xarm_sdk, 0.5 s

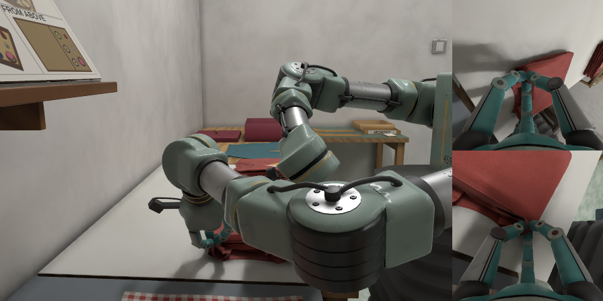R 405 8 38, 7 -59 -81, -100 -7 -3, 3, tips 0 -9 149, 8 6 149, -7 5 149. L 567 10 42, -1 -59 -81, 53 -69 50, 0, tips 0 6 148, 7 -5 148, -7 -7 148. Base. Camera 441 736 368, 12 -97 -20, -99 -12 -2
right.set_servo_cartesian([405.4, 8.1, 38.2, -177.8, -36.1, -87.4])
right.set_gripper_position(15)
right.move_thumb(0.0, -9.0, 148.6)
right.move_index(8.4, 5.6, 149.0)
right.move_middle(-7.3, 4.9, 149.0)
left.set_servo_cartesian([566.7, 10.3, 42.2, 148.4, 18.7, 26.2])
left.set_gripper_position(2)
left.move_thumb(0.0, 6.3, 148.0)
left.move_index(6.7, -5.5, 148.1)
left.move_middle(-7.1, -6.5, 147.7)
base.move(0.0, 0.0, 0.0)

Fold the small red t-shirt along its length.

right.set_servo_cartesian([405.2, 10.4, 35.8, -177.8, -38.0, -87.6])
right.set_gripper_position(203)
right.move_thumb(0.0, 18.3, 130.9)
right.move_index(-23.6, -13.5, 122.3)
right.move_middle(25.7, -14.9, 121.5)
left.set_servo_cartesian([567.3, 12.4, 39.0, 146.2, 19.2, 25.8])
left.set_gripper_position(191)
left.move_thumb(0.0, -20.3, 130.5)
left.move_index(-22.7, 13.1, 122.1)
left.move_middle(21.8, 12.5, 122.6)
